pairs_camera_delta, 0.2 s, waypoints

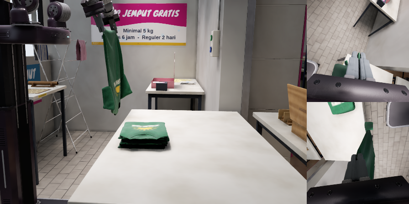R -252 -356 1410, 30 91 29, -95 27 13, 3. L -233 -428 1732, 15 61 78, 94 -33 7, 6. Base. Camera 400, 1 -98 -18

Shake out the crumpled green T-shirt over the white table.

R: position x=-3 y=-1 z=+0 rotation rx=+0.0 ry=+0.0 rz=-0.1 grip=-2 | L: position x=-3 y=-1 z=+0 rotation rx=+0.0 ry=-0.1 rz=-0.1 grip=-3
